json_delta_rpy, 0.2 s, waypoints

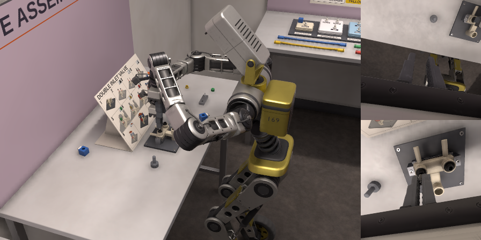R 422 98 101, 0 0 -100, 1 -100 0, 7. L 319 301 322, 0 0 -100, 1 -100 0, 23. Base. Camera -211 1453 1190, 30 -76 -58, -94 -35 -2

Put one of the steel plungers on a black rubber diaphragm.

{"right": {"position": {"x": -0.6, "y": -0.8, "z": -1.5}, "grip": 0.00}, "left": {"rotation": {"roll": -0.5, "pitch": 0.2, "yaw": 0.5}}}
